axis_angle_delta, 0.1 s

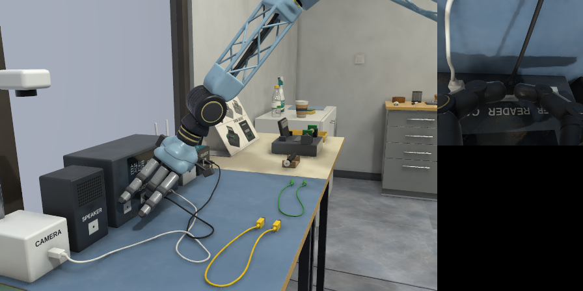R 873 -239 47, 51 -2 -86, 18 98 8, 9, tips 0 -17 159, 30 124 158, 0 15 161, -30 115 165. Camera 603 678 382, 11 -97 -21, -99 -11 -1

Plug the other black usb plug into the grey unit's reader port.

position: 0.3 -0.1 0.0; rotation: -0.05 -0.90 0.43 0.2; gripper: 0.0; thumb: 0.0 1.5 -1.0; index: 0.0 0.2 -0.2; middle: 0.0 -2.6 -1.8; ring: 0.0 0.5 -0.5
